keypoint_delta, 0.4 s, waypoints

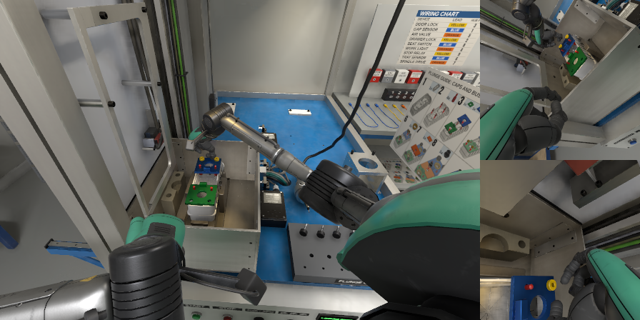R -114 450 627, 16 96 22, -80 0 59, 13, tips 18 27 107, 17 67 108, 6 43 74, -10 40 66, -21 39 59. L -128 364 198, -35 93 7, 4 9 -100, 0, tips 33 -78 95, 29 -110 121, 5 -40 64, -10 -37 59, -22 -38 54. Base. Head -36 36. Camera 1437, 1 60 80, 100 -2 0

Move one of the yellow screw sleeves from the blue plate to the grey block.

R488531516501499500494499505i500500500m500500500r500500499l500500500 L500500500501500500501500500t500500500i501501500m500500500r500500501l500500500 B500500500
